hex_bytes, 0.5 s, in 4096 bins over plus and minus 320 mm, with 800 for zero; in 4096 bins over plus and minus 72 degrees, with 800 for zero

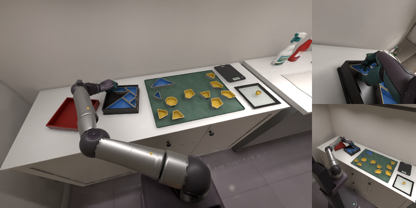R -290 598 615, 26 92 30, 59 -40 70, 14, tips 15 32 124, 24 61 125, 6 61 125, -10 40 63, -21 39 59. Base. Camera 651, 0 77 63, 100 0 0

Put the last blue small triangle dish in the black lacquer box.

6929437B88E68F7530D968008008008008008008008008008017FF811800800800800800800
